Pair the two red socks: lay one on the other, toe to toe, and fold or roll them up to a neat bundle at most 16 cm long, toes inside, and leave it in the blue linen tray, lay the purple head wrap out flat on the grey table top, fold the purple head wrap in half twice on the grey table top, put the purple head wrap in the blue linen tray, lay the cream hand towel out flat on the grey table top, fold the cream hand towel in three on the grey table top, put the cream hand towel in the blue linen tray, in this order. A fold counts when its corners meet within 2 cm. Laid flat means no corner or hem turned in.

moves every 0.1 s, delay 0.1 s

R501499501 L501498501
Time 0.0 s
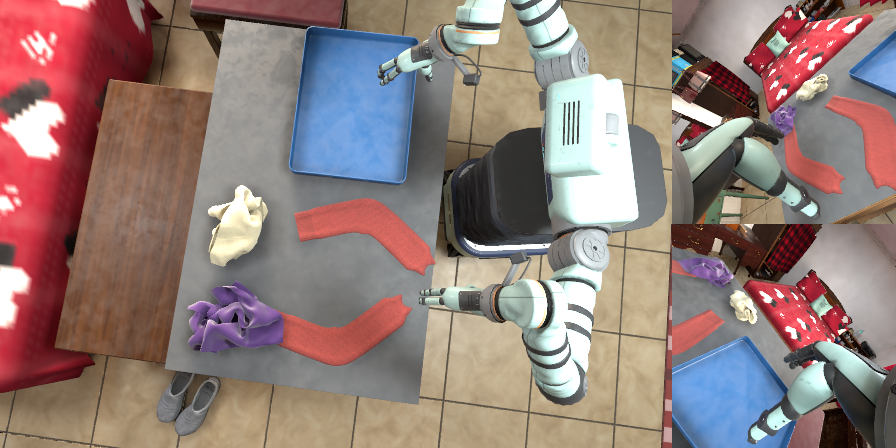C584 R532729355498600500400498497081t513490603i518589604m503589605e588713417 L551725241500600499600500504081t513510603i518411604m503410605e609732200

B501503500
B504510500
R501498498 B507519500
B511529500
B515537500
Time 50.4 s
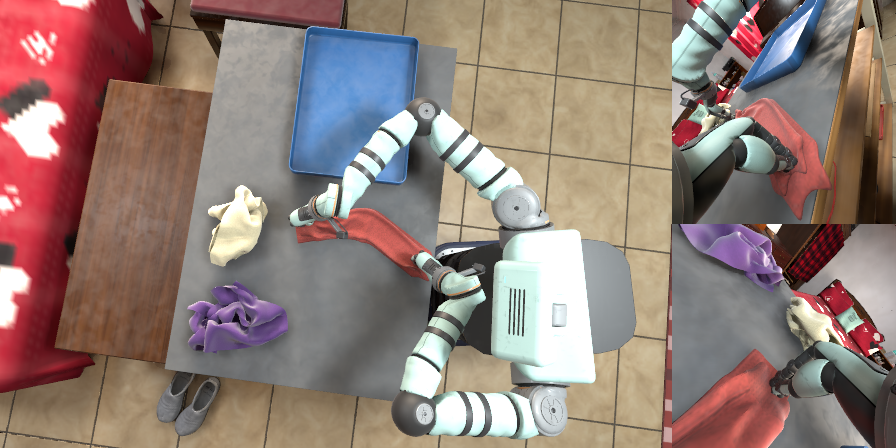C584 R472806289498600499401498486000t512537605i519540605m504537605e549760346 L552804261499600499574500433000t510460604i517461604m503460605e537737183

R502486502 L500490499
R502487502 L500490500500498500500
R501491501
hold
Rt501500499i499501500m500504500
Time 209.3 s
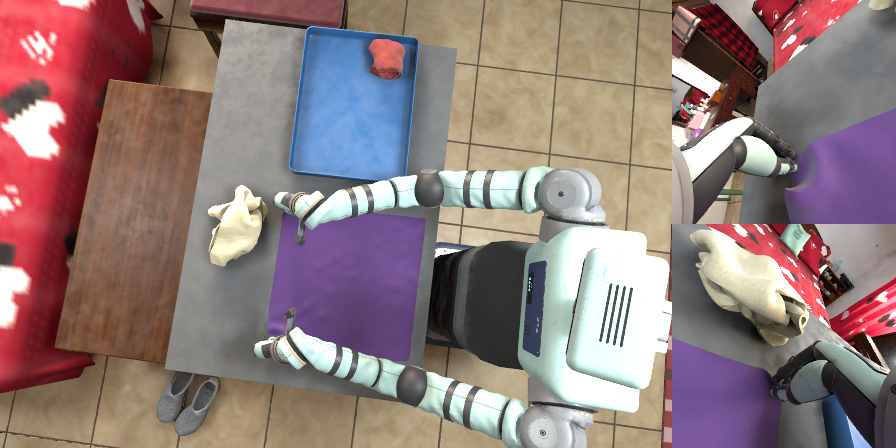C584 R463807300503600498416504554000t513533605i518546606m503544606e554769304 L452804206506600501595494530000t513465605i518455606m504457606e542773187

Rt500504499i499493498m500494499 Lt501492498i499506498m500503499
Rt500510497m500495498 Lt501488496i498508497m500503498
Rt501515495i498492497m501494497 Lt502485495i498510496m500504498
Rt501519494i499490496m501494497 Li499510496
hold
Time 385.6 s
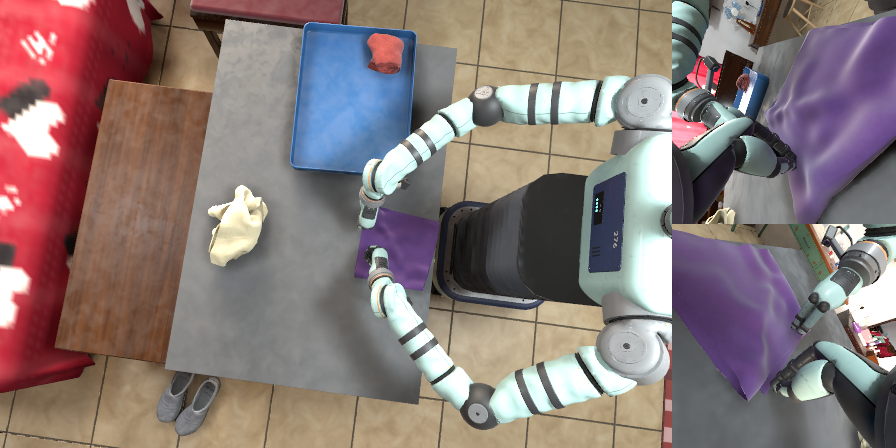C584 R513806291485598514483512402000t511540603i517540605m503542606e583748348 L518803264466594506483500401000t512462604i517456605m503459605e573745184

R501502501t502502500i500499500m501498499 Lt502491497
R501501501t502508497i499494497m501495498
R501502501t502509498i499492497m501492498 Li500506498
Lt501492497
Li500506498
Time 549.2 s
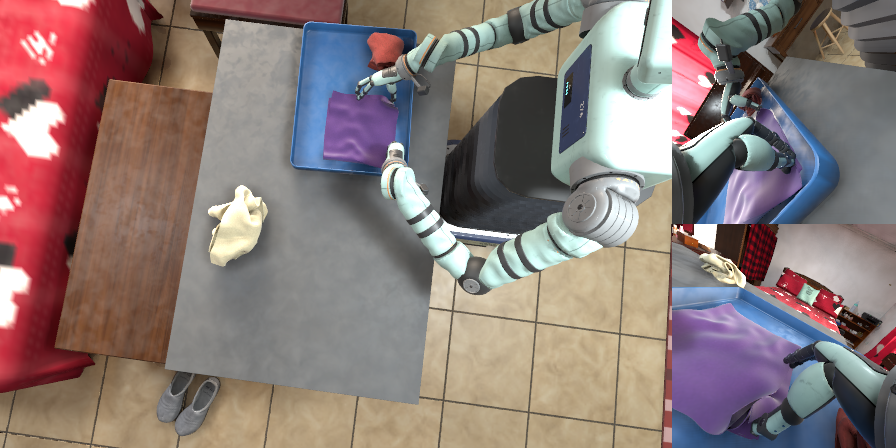C584 R523805376483593467402487515081t512494603i517587605m504590605e618784418 L534802333491599506490505401000t513458604i517454605m503462605e580770251

R502492515503497499500t500498500 L496486502500495497500
R501492516505496499500t502496500 L491488504500491497500
R497491513506494498500 L487491505500488497500
R493492508506492497500t502497500 L483494504500488497500t500502501i500501500m501497500
R490494505506492497500t501498500 L480496504500489498500t500505500m501496500
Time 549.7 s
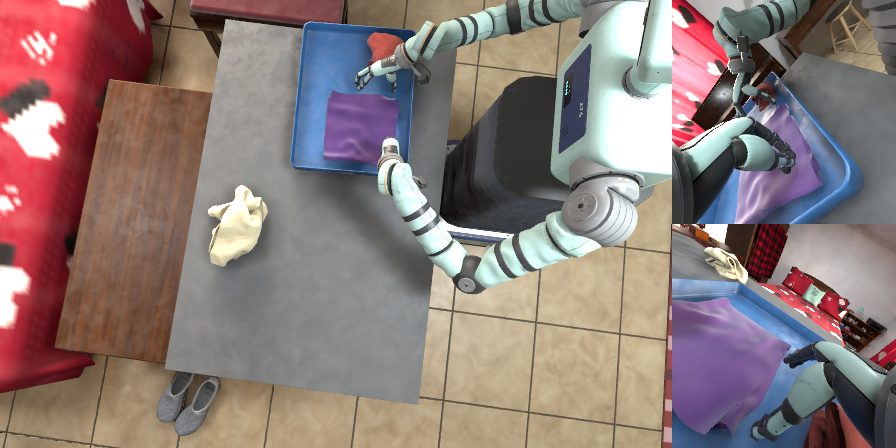C584 R522802383488596473401489507081t512492603i517587605m504590605e615781424 L529797334495600505503505400000t513458604i517454605m503462605e576767252

R489495503505492498500 L480496504500490499500t500504500i500501500
R489495502505492498500 L481496504500490499500
R488495502505493498500 L482497503500491499500t500492497i500508497m500502499
R487496502505493499500 L481497503500492500500
R487497502505492499500 L480497503500492500500t500492497e495499513
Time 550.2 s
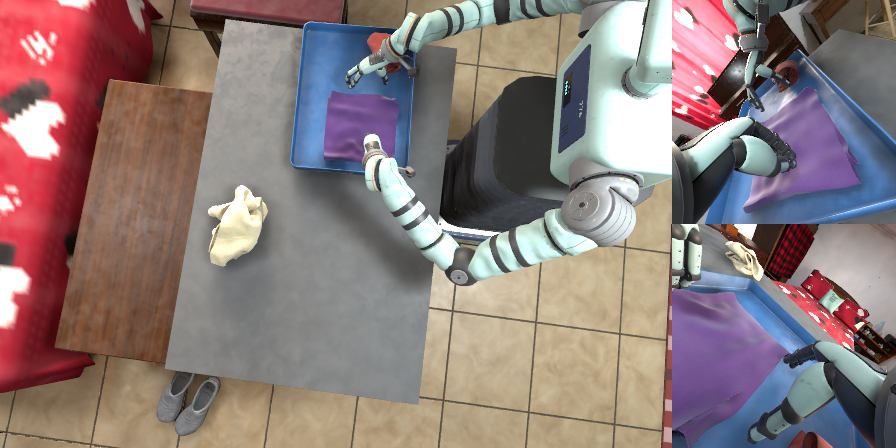C584 R516800385496598482401494491081t513489603i517587605m504590605e605775427 L518795336498600504523505403000t513460604i518454606m504460604e571765257

R488497502505492499500 L480497503501491500500
R488497501505491499500 L481498504500491500500
R487497500505491499500 L481499503500491501500
R487498499506491500500 L480500503500490501500
R487499497506490501500 L480501503500490500500
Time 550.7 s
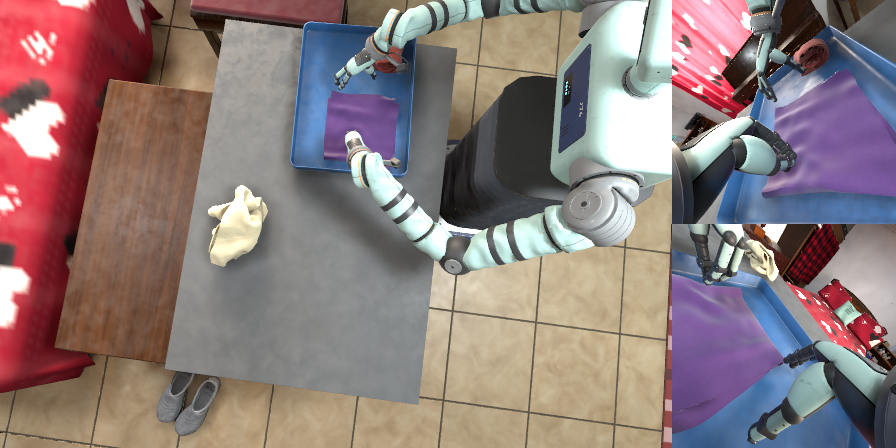C584 R508799386500600492403498474081t513490603i517587605m504590605e595769428 L506795338498600504539505408000t513459603i519454605m504461604e568763264

R487500495506490501500 L481501503499491501500
R487500494506490500500 L482502504499491501500
R488500494505491500500 L482502503499491500500
R489501494505491501500 L484503502499491500500
R492501495504493501500 L489502502500494501500
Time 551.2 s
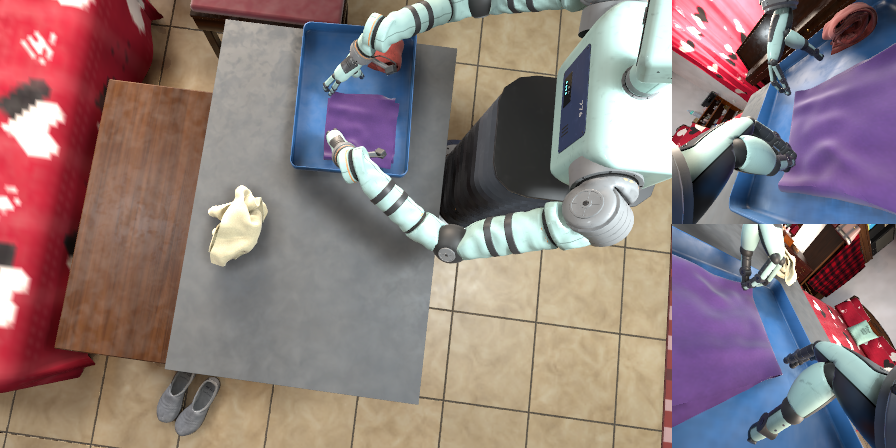C584 R500800383500600503410502457081t513490603i517587605m504590605e587763424 L494797339499600503555503416000t513459603i519454605m504461604e564761271

R495499496502496501500 L494501501500496501500
R498499498501498501500 L497499500
hold
hold
hold
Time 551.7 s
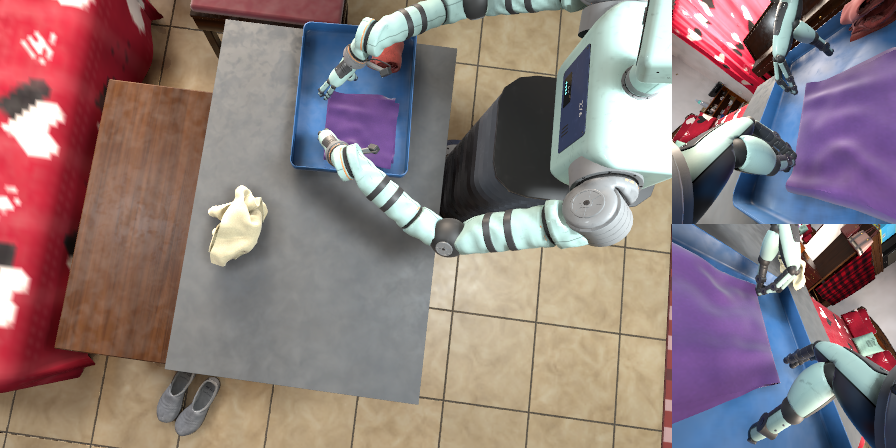C584 R497801382499600507414503450081t513490603i517587605m504590605e584761422 L490798340498600502560503420000t513459603i519454605m504461604e562760273

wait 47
R501500500501500500500 L501499501
R501502500 L501501501
R502504500501501501500 L501503501
R503505500 L501505501
R505504500 L501505500
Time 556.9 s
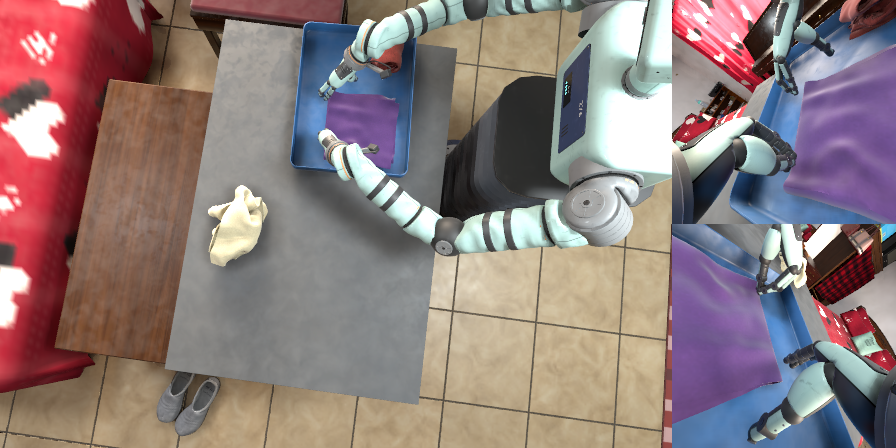C584 R497803382498600509413503451081t513490603i517587605m504590605e584762422 L490800340498600502560503420000t513459603i519454605m504461604e563760274

R506503500 L501504500
R504501499 L501503500
R502500499 L501501500500500501500
L502500500
R501499500
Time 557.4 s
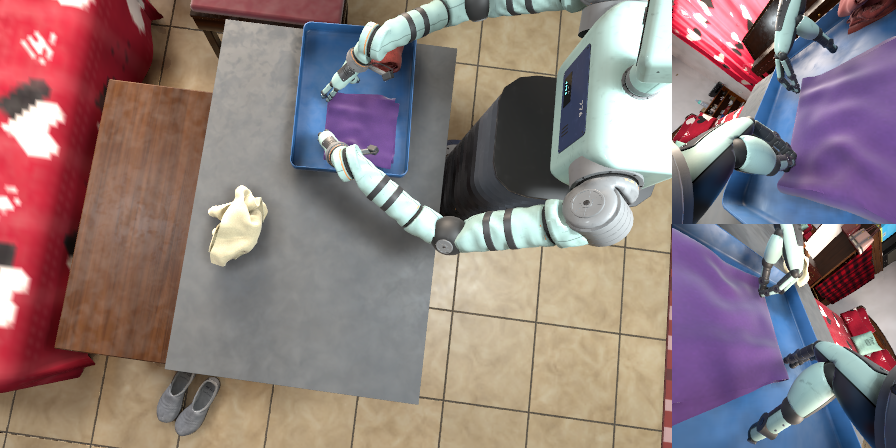C584 R499805382498600509413503451081t513490603i517587605m504590605e586763422 L490802340497600502560504420000t513459603i519454605m504461604e563761275

Lt501489497m500505499
hold
hold
hold
hold
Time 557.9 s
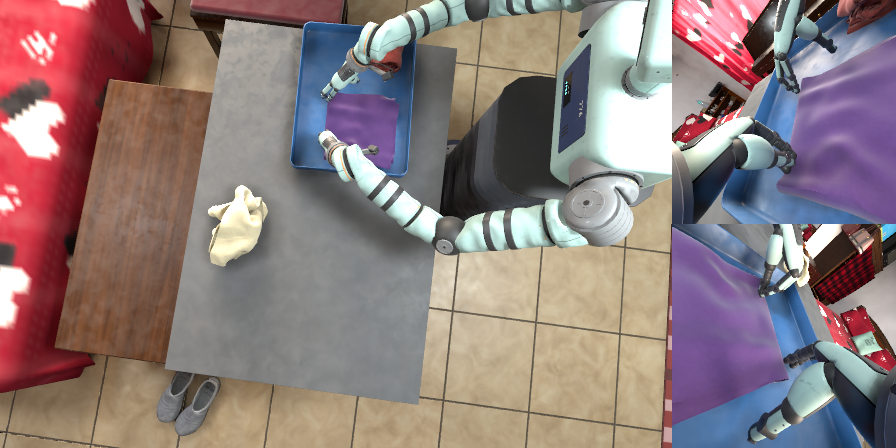C584 R499805382498600509413503451081t513490603i517587605m504590605e586763422 L490802340497600502560504420000t513458604i519454605m503463605e563761274

R501499500
R501500500
R502501499
R502501499501500500500
R501501499
R501501500i501502499
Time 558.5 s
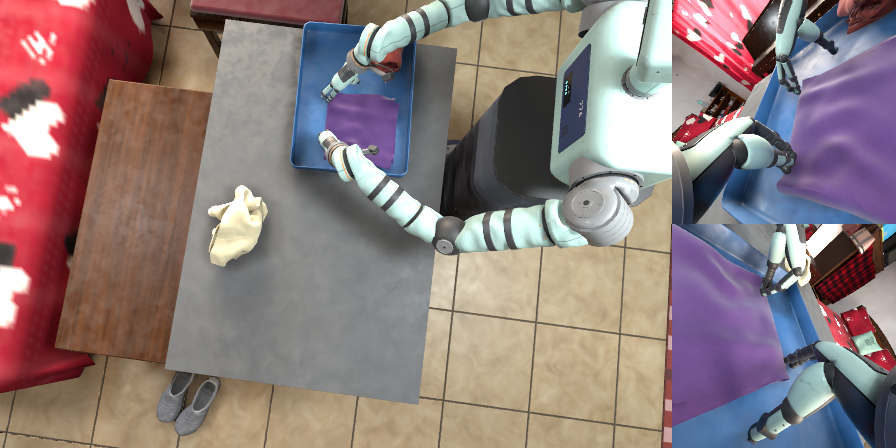C584 R499806382498600509413503451081t513490603i517588605m504590605e586763422 L490802340497600502560504420000t513458604i519454605m503463605e563761274

R502501500
R501501500m500499500
R501501500i501503499
Rm499499501
hold
hold
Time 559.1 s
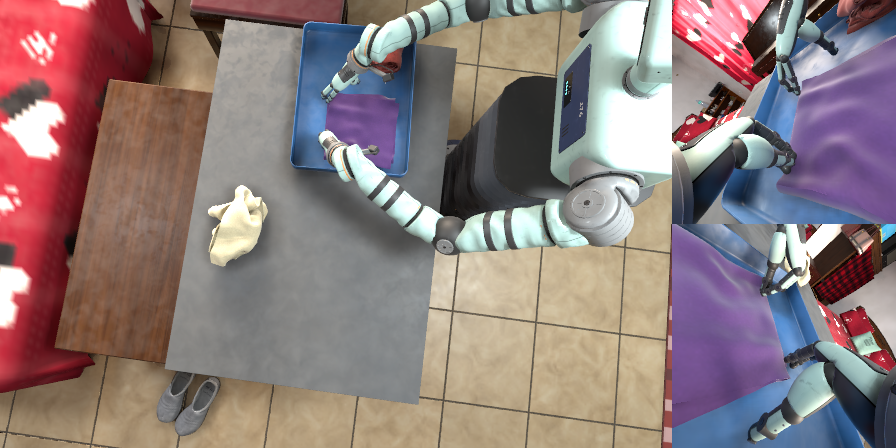C584 R499806382497600509413502451081t513490603i518589604m503590605e586764422 L490802340497600502560504420000t513457604i519454605m503463605e563761274

Ri501502499
hold
hold
Ri500502499
Rm500499500
hold
hold
hold
Rm501499501
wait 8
Ri500503498
hold
hold
Ri500503498
Ri500503498
Ri500503498
Ri500504497
hold
Ri500504497 L501500500
Ri500504497 L501501499
Ri500504497
